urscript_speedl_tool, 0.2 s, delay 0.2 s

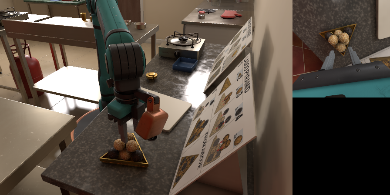R -53 428 492, 0 100 0, 63 0 77, 44. Camera 528, -1 53 85, 100 2 0

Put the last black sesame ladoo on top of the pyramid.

speedl(in_tool([0.050, 0.072, -0.021, 0.00, 0.00, 0.00]), a=5)
rq_move(140)
